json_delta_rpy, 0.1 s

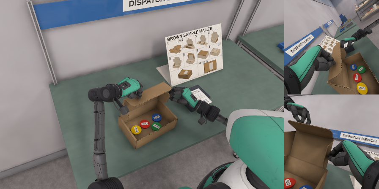R 525 -150 1032, 71 54 -45, 53 1 85, 0, tips 14 46 123, 20 52 126, 5 50 125, -12 51 122, -28 53 109. L 529 36 1135, 8 -43 -90, -16 88 -44, 0, tips 12 -50 121, 20 -46 123, 4 -54 126, -13 -51 122, -28 -53 109. Base. Camera 31 397 1834, 53 -41 -74, -55 -84 7

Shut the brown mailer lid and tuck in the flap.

{"right": {"position": {"x": -1.0, "y": 0.2, "z": -0.3}}, "left": {"position": {"x": -2.9, "y": 0.1, "z": -1.6}}}
